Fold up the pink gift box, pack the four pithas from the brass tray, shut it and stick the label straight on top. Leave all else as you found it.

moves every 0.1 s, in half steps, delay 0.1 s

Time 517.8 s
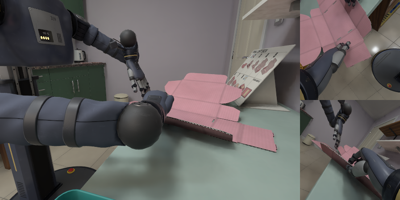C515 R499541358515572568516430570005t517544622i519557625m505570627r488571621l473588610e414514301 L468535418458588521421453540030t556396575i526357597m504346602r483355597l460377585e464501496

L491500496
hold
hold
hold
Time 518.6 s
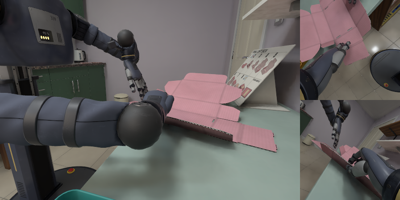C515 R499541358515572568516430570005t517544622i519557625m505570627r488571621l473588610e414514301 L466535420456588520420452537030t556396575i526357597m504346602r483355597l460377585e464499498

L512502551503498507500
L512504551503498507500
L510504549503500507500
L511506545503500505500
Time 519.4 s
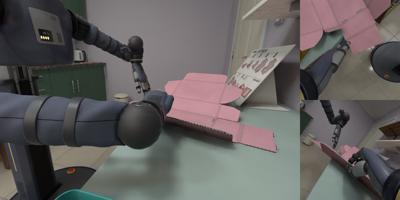C515 R499541358515572568516430570005t517544622i519557625m505570627r488571621l473588610e414514301 L470539438448583523424444533030t556396575i526357597m504346602r483355597l460377585e456495513

L479522483
L465508483
L457500483i500500501
L454498484
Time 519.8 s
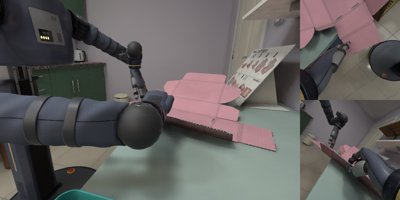C515 R499541358515572568516430570005t517544622i519557625m505570627r488571621l473588610e414514301 L466544435446581523426441532030t556396575i526357597m504346602r483355597l460377585e456498510

L454500484500500500500i502500500
L454502484
L459502483
L464500485
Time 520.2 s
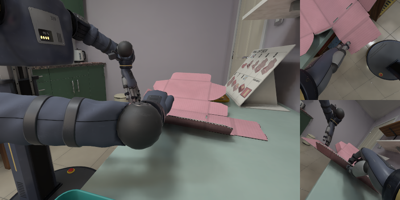C515 R499541358515572568516430570004t517544621i520557625m505570627r488571621l473588610e414514301 L456544432446581523425441531030t556396575i526357597m504346602r483355597l460377585e456501509

L474498488
L482496490
L489498496i501499499
L496500499
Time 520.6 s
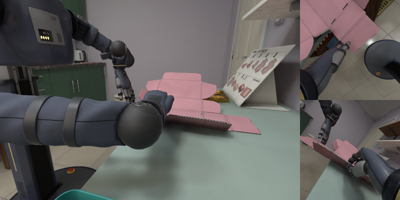C515 R499541358515572568516430570004t516545621i520557625m505570627r488571621l473588610e414514301 L450544429446581523425441532030t556396575i527357597m504346602r483355597l460377585e456503506

hold
hold
Rt501510496i501496499 L506504509
Rt500499500i500499500l500501500 L514510521498500498500i501501501
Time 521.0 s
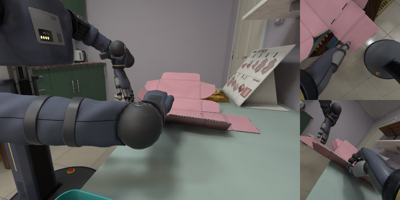C515 R499541358515572568516430570004t516545621i520557625m505570627r488571621l473588610e414514301 L449544429446581523426441532031t556396575i527356596m504346602r483355597l460377585e456504506

Rt500498500i500501500m500502500r500502500 L515520528496500489500
Rt500497500i499502500m500503500r500503500l500503499 L513528527490500478500i499500500
R499494496t500497500i499503500m500505500r500505500l500504499 L512532523489498473500i499500500
R497484487t499489501i500511499m500507499r500508500l500508497 L512534521490498471500
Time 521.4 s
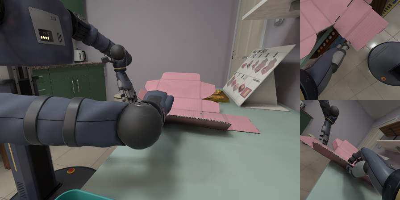C515 R499541358515572568516430570009t516542622i520560626m505573627r488573621l472589609e414514301 L453549434455587519420451534030t556396575i527357597m504346602r483355597l460377585e451501513

R495476476t499478502i501517499m500511498r500514500l500509496 L513534517488498471500
R494472470t499479503i501515500m499506499r500510500l500508496 L511534517488498471500
R493470472498500502500t500485501m499500499r500503500 L511534517490500471500
R496472479496500501500t500493501m499496500r500497500l499503499 L511534517490500471500
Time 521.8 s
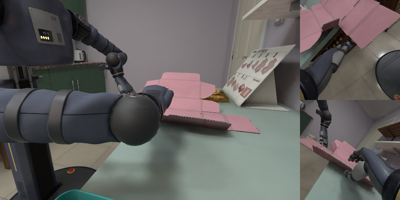C515 R497536353515572568516431570043t515521624i520576625m504582626r488586621l473597606e412512298 L456557438475596510411473536030t556396575i527357597m504346602r483355597l460377585e442500522

R500478488487502503500i501501500r500494500l499501500 L511532517489498473500
R500484498476502505500t500498500m500498500r500494500l499499501 L511528517489498473500e468486524
R500488502472502507500l500496502e504476482 L511522517488500471500
R501488504472504507500l500495502 L511516515488500471500
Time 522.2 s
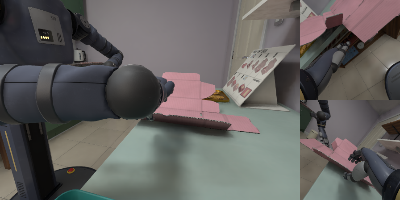C515 R497532350514581558519441578046t515517624i521578625m504578626r488580621l472597606e412507294 L460564441495600502407494537030t556396575i527357597m504346602r483355597l460377585e434497528

R501488504474504507500l501495502 L512510513490500471500
R502488502474504507500l500494502 L512508511490500471500
R501492504476502505500l500497501 L514508513490500471500
R499492504479502504500l499497500 L516508511490500471500
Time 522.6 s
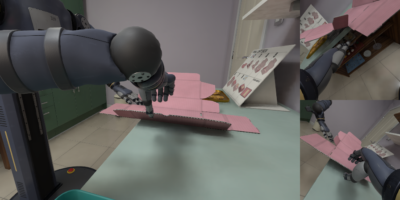C515 R497530350510591540524459588047t515516624i521578625m504578626r488579622l472590609e414501291 L463566443516598493409518537030t556396575i527357597m504346602r483355597l460377585e428496532

R500494502483502503500l500496500 L523504507490500471500
R500494500489502502500l500493500 L528498502489500473500
Rl500495500 L535492497489500475500
Rl500495500 L540488494490498478500
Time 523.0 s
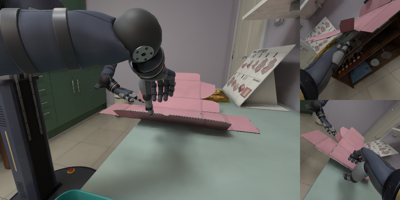C515 R497529350509595530526469591047t515516624i521578625m504578626r488579622l472583609e415497289 L469566444536592485415539535030t556396575i527357597m504346602r483355597l460377585e424496533

L534490495493498484500
L525492497496500489500
hold
L504498499
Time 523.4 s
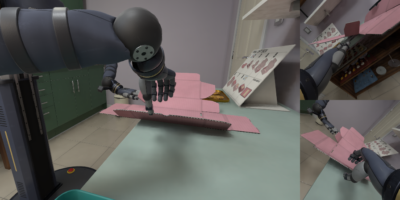C515 R497529350509595530526469591047t515516624i521578625m504578626r488579622l472580609e415497289 L476564443546587481419549532030t556396575i527357597m504346602r483355597l460377585e424498532

hold
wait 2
Rt516505501i500511500m500505501r500501500
Rt542528493i502533495m500518502r499511501l499504500
Rt552550477i504553481m500552494r498534498l495515496
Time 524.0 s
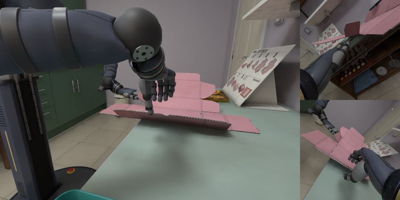C515 R497529350509595530526468591048t518517625i521580626m504579626r488579622l472580609e415497289 L476564443546587482419549532030t556396575i527357597m504346602r483355597l460377585e424499532

Rt537566461i505548476m500559485r496551487l492527489
Rt498566455i503527483m501547480r496545482l491532483
Rt485543469i501510492r497533478l493525483
Rt484519487i501507492m500510491l497513489
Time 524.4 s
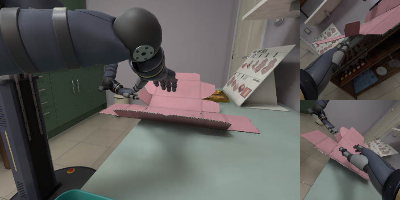C515 R497529350509595530526468591039t573584587i526636604m504640614r484628612l464606600e415497289 L476564443546587482419549532030t556396575i527357597m504346602r483355597l460377585e424499532

Rt493504499m500508492l498507493
R500502502498500502500t497501500l499504495
R497510505496500501500r500501499
R494522511494500501500i500501500
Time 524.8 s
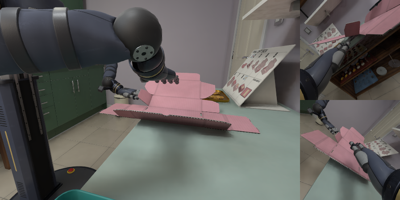C515 R497529350508595530526469591029t556603575i527643597m504652603r482644598l460622587e416497289 L476564443546587482419549532030t556396575i527357597m504346602r483355597l460377585e424499532

R487536516489500504500i500500501
R484546519487500505500i500500501
R483550523485500503500
R483552523485500503500
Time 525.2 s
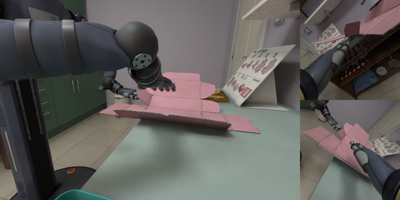C515 R495536353506597523527477594029t555604574i527643597m504653602r482645597l460622585e416498290 L476564443546587482419549532030t556396575i527357597m504346602r483355597l460377585e424499532

R483550521485500503500
R486548518485500503500
R491544514
R494540511498500502500
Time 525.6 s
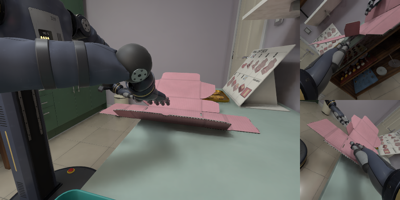C515 R491548357503599511527488596029t555604574i527643597m504653602r482645597l460622585e417500292 L476564443546587482419549532030t556396575i527357597m504346602r483355597l460377585e424499532

R495532503
R498524500
R500520500
R500520500
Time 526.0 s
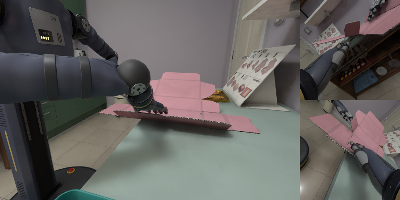C515 R491555359502599510527490596029t555604574i527643597m504653602r482645597l460622585e416503293 L476564443546587482419549532030t556396575i527357597m504346602r483355597l460377585e424499532

R500520500
R498522500
R498520500i500501499 L500500500
R498520500
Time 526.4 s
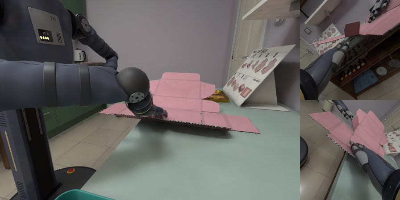C515 R491558359504599512527488595031t555604574i527644596m505656598r482646596l460622585e416504294 L476564443546587482419550532030t556396575i527357597m504346602r483355597l460377585e424498532

Ri500500499r500499501
Ri500499501m499496505
Ri500499501m499494508r500498502
Ri500497504m499493509r500497504
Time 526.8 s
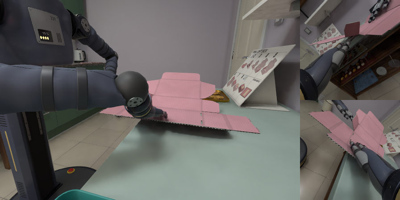C515 R491559359504599513527486595032t555604574i527646594m505657597r482647595l460622585e415505294 L476564443546587482419550532030t556396575i527357597m504346602r483355597l460377585e424498532

Ri500496504m499494508r500496504 L504500499
R500518502m499492510r500496505 L515500495
R500526502i500496504m499491510r500496504 L531500490e516508491
R498530500 L548500485
R498532500m499490511r500496505 L559500482
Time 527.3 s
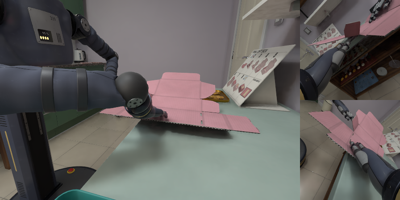C515 R491559359505599514527485595032t555604574i527645595m505657598r482646596l460622585e415506294 L479564442546587481419550532030t556396575i527357597m504346602r483355597l460377585e426499531

R496532499 L565500481
R496530499r500495506 L565500481
Rm499489512 L560500484e527512479
Rm499488513 L550502486
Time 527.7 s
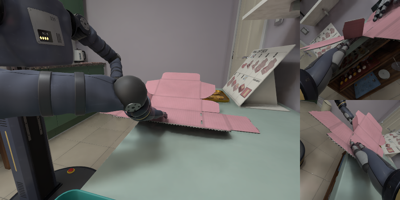C515 R491560359507598517527482595032t555604574i527645594m505657597r482647595l460622585e414507295 L492563437546587482419549532030t556396575i527357597m504346602r483355597l460377585e431503527

Ri499496505m498487514r500494506 L537502487
L528502492
Ri499495506m498486515r500493507 L515496495
Rm499485515 L507490497
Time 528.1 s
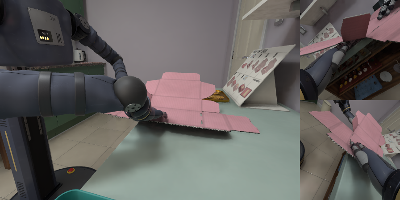C515 R491560359507598517527482595032t555604574i527645594m504657598r482646596l460622585e414507295 L500564434546587481419549532030t556396575i527357597m504346602r483355597l460377585e435505523

Rt501500501i500494507m499485516 L503484496504500499500
Rm499484516r500493507 L501478494507502497500t499500500
Ri500494507r501493507 L502474492509504498500
Rt501499500m499483517r501493508 L502476492511504498500t500499499
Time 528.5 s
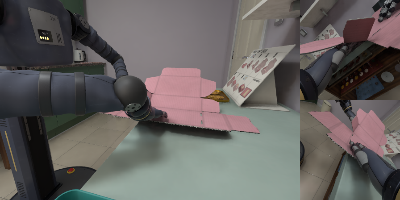C515 R491559359507598517527482595031t556604575i527644596m504656599r482645597l460622585e414507295 L500560434547587483420550534030t556396575i527357597m504346602r483355597l460377585e436504523

Rt501500500m499483517r501493508 L502476488513504499500e517488495
Rt500500499m499482517 L503476486513506499500
Rt499501500r500494506 L502476482513506497500
Ri499495506r500495506 L500480482513504497500
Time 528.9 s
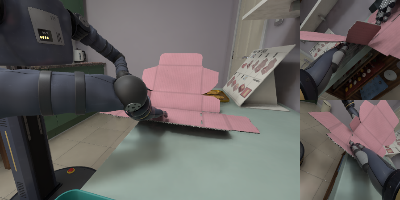C515 R491559360507598518527481595031t557603575i527643597m505655600r482644598l460622585e414506295 L500554432548587490422548541030t555396575i527357597m504346602r483355597l460377585e439502523

Rm498482516r500495505 L500480480513504499500t502500498
Ri499495505 L501482478513506499500
Ri499494506m499482517r500496505 L499484473515504497500t503500498
L497486473517502497500t503500498
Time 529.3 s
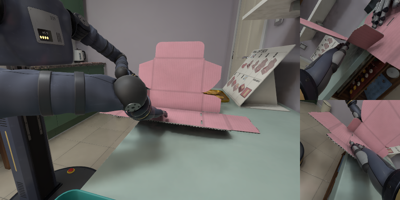C515 R491559360507598518527481594030t556604575i527643598m504654601r482644599l460622585e414506295 L500550428550587497425545548029t553395575i527357597m504346602r483355597l460377585e442502520

Ri500495504m499482517r501496504 L493488472519500498500
Rm499481517r501492508 L491492474520496500500t505501498
Ri500496504r501496503 L493494476518494500500t505501499
Rr501497502 L494498478516496499500
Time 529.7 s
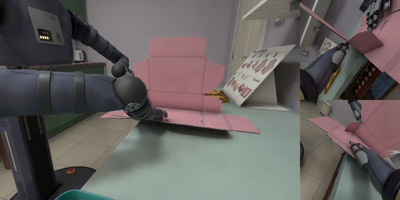C515 R491559360507598518527481594029t556604575i527642598m504654602r482643600l460622585e414506295 L498547424551585509425539553028t551395574i527357597m504346602r483355597l460377585e447506513

Rr501498501 L496500481514498501500e521512470
Rr500498500 L497502483510498502500t510503498
Ri499497504 Lt512503498
Ri499497504r501498500 L502504492504500501500t513504498
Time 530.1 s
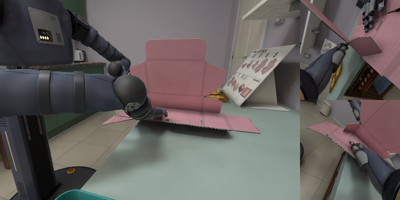C515 R491559360508598518527481594029t555604575i527642598m504654602r482644600l460622585e414506295 L496546421551584518424535554028t549394575i527357597m504346602r483355597l460377585e450509507

Ri499497504r501497502 Lt513504498
Ri499497503r500499500
Ri499496504m499480518 Lt509503499
Rr500501500 Lt510504500
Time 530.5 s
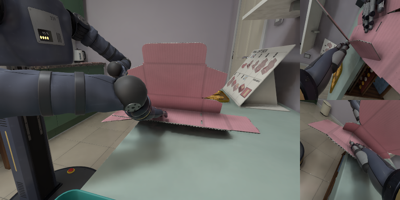C515 R491559360507598518527481594030t555604575i527643597m504655600r483644597l460622585e414506295 L497546421551584519423534554029t555396573i527357597m504346602r483355597l460377585e451510506

Rt500500499i500496504r500501499
Rm499479519r501498504 L501504496502502500500t508503500
Rr500499502 L497506493506500499500
Rt499501500m499478519r500499502 L495506487512498500500
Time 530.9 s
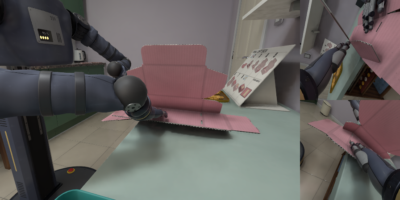C515 R491559360507598518527481594030t555604574i527643597m504655600r482645596l460622585e414506295 L497545421551584519423534554030t557396574i527357597m504346602r483355597l460377585e451510506

Rr500497504 L494508480516498501500t507503500
Rm499478520r500497503 L494510478520496500500t509504500
Rt501499501m499478520 L495512476522494501500
Rm499478519 L495516476522494501500
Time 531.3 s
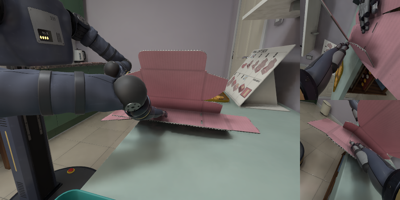C515 R491559360507598518527481594029t555605574i526643597m504654601r482644598l460622585e414506295 L495545419551581528422530555029t552395574i527357597m504346602r483355597l460377585e453513499

Rm499477519r501497503 L495520476522494502500t514505500
Ri500497503r501498502 L494520480522494502500t517507500
L497522485518496502500t518507500
Rm500477519 L499524487516498503500t519507500
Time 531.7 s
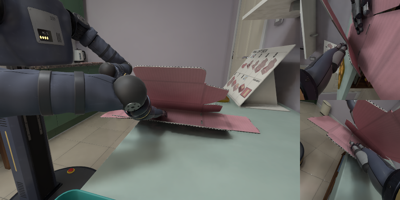C515 R491559360507598518527481594029t556604575i526643597m504654601r482644598l460622585e414506295 L493546416550577540419525553027t545393574i527357597m504346602r483355597l460377585e455517490

Ri501497504r501499502 L500526490513498505500t522509499
L502526490
Ri501498503m500477520 Lt527511500e508500483
Lt530512500
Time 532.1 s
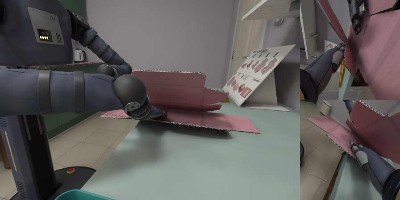C515 R491559360507598517527481594029t556604575i526643598m504654601r482644598l460622585e414506295 L492547415550575543418525552027t543393573i527357597m504346602r483355597l460377585e455518487

Ri501498502 Lt528511500
Rt500500499i501499502 Lt528512500
Rr500499501 L500524490516502503500t527511500
Rm500476520
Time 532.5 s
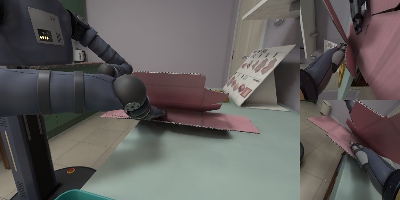C515 R491559360507598517527481594030t556604575i527643597m504654601r483644598l460622585e414506295 L493547415549576542418524552028t546394574i527357597m504346602r483355597l460377585e456517488

Rt499501500i500497503 L499520494514504503500t527511500
Rt500501500 L500514498510504502500t526511500
Rr500499501 L505510505502508502500t526510500
Ri500498501 L510504512491512502500
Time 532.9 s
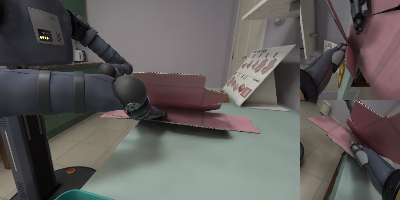C515 R491559360507598518527481594029t555604574i527643597m504654601r483644598l460622585e414507295 L493547415549577541418525552029t548395574i527357597m504346602r483355597l460377585e456517489

Rt500499501i500498502m499475521r500499501 L510502520483514503500t522509499
L512502523479514502500t516507499
Ri499497503 L515504528477512501500t509505499
Ri499498502 L518506530475512503500t502501500
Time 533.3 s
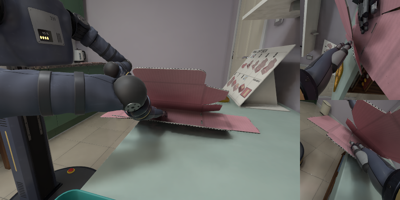C515 R491559360507598518527481594030t555604574i527643597m505654601r483645598l460622585e414507295 L495546418551582525422532554034t565401574i527357597m504346602r483355597l460377585e453512501

Rt499500500m499474521 L518510532475510503500t499499500
Ri500497503r500500501 L518514532473508501500t495497501
L514520529475504501500t494497500
Rt501500500i500497504 L512522529479500504500
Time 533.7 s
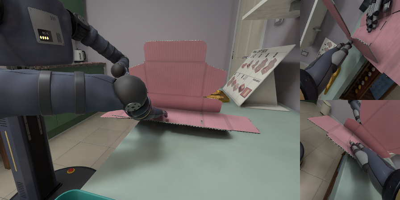C515 R491559360507598518527481594030t554604574i527643597m504654601r483645598l460622585e414506295 L499547424551586505426541553034t565401574i527357597m504346602r483355597l460377585e446505515

Ri499497504m500474522r500497503 L509522526481498504500t493497500
Rr500496504 L508522522485496505500t496498501e486488520
Ri499498503m500473522r500497503 L507520516489496504500
Ri500498502r499500500 L506516509493496503500t498499500
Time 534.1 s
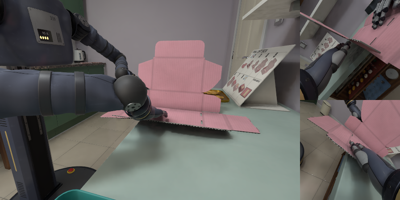C515 R491559360507598518527481594030t555604575i527643597m504654601r483644598l460622585e414507295 L500551430549587493424546545031t558397574i527357597m504346602r483355597l460377585e441502522

Rr499500499 L503510505
Ri500497503r499501498
Rt500500499i500498502r500500499 L504504501500500500500
hold
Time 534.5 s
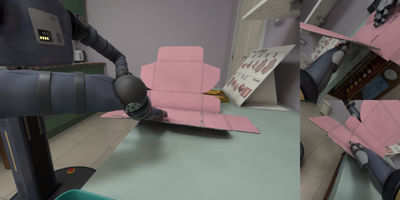C515 R491559360507598518527481594030t555604575i527643597m504654601r482645597l460622585e414507295 L500553431548587491423547543030t556396574i527357597m504346602r483355597l460377585e440502522

Rt499500500 L504502499
Rt501500500m499472522r500500501 L506500493502502500500
Rt499500500i499498502 L507498487506502499500
Rt500501500 L506494483511504498500
